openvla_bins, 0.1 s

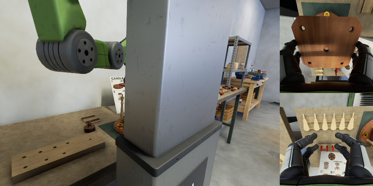R 318 -70 1006, -5 97 22, -74 11 -66, 46, tips 18 -31 147, 18 31 146, -18 31 146, -18 -31 146. L -22 -46 802, -5 97 23, -66 -20 72, 126, tips 18 81 141, 18 -81 142, -18 -81 142, -18 82 142. Base. Camera 1160, 5 -97 -22

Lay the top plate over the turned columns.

128 128 128 128 128 128 95 128 128 128 128 128 128 128 128 128 128 128 128 128 129 129 128 128 128 255 128 128 128 128 128 128 128 128 128 128 128 128 128 128 128
